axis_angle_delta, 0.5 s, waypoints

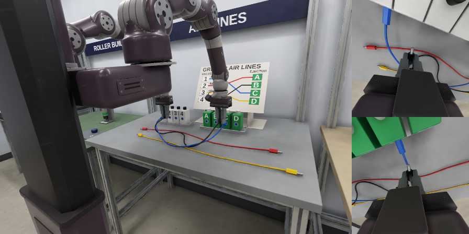R 520 -214 916, 1 0 -100, -14 -99 0, 16. L 521 130 911, -1 1 -100, 14 -99 -1, 16. Base. Camera -306 -497 1200, 80 53 -28, 53 -84 -8

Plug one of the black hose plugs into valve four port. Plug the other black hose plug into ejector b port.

right position: 2.6 1.6 -0.3; rotation: 0.03 -0.06 1.00 8.0; gripper: 0.0
left position: 2.0 -2.5 -0.3; rotation: -0.09 -0.05 -0.99 8.3; gripper: 0.0
base: 0.0 0.0 0.0
